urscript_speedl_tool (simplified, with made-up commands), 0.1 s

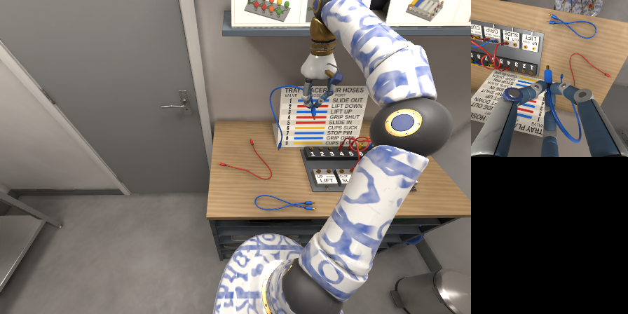R 242 348 516, 13 99 -5, -93 14 34, 6, tips 0 -14 149, 8 6 147, -8 6 147. Base. Head 0 50. Camera 737, 0 77 64, 100 0 0

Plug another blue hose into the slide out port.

speedl(in_tool([0.000, 0.000, 0.000, 0.00, 0.00, 0.00]), a=5)
rq_move(255)
set_thumb([0.000, 0.000, 0.000])
set_index([0.000, 0.000, 0.000])
set_middle([0.000, 0.000, 0.000])
set_base([0.000, 0.000, 0.00])
set_head([0.00, 0.00])
